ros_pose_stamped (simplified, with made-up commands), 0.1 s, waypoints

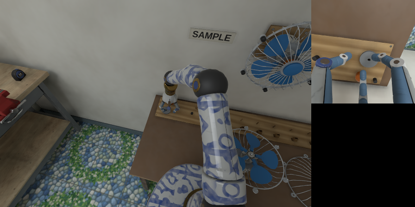R 569 208 811, -1 -3 -100, 42 91 -3, 52, tips 0 -39 146, 27 16 145, -28 16 145. Base. Camera 14 168 1547, 61 14 -78, 23 -97 0
pose: {position: {x: 0.5693, y: 0.2079, z: 0.8112}, orientation: {x: -0.214, y: -0.977, z: 0.017, w: 0.002}}
gripper: {position: 0.0525}
thumb: {thumb_x: 0.0000, thumb_y: -0.0392, thumb_z: 0.1462}
index: {index_x: 0.0274, index_y: 0.0158, index_z: 0.1454}
middle: {middle_x: -0.0276, middle_y: 0.0160, middle_z: 0.1451}
base: {forward: 0.0000, left: 0.0000, turn_left: 0.000}

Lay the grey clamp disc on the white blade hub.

pose: {position: {x: 0.5794, y: 0.2214, z: 0.8020}, orientation: {x: -0.230, y: -0.973, z: 0.003, w: 0.000}}
gripper: {position: 0.0660}
thumb: {thumb_x: 0.0000, thumb_y: -0.0408, thumb_z: 0.1466}
index: {index_x: 0.0354, index_y: 0.0205, index_z: 0.1468}
middle: {middle_x: -0.0355, middle_y: 0.0207, middle_z: 0.1465}
base: {forward: 0.0002, left: 0.0004, turn_left: 0.000}
